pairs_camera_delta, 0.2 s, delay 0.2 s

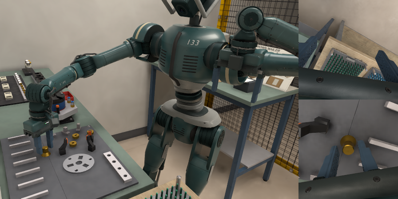R -373 171 862, -6 92 38, -45 31 -84, 36. L 249 -21 713, -6 92 38, 76 29 -58, 110. Base. Camera 536, 6 -92 -38

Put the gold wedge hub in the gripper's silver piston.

R: position x=+0 y=+0 z=+0 rotation rx=-0.1 ry=+0.0 rz=+0.0 grip=-36 | L: position x=+0 y=+0 z=+0 | base forward=+0 left=+0 turn_left=+0.0
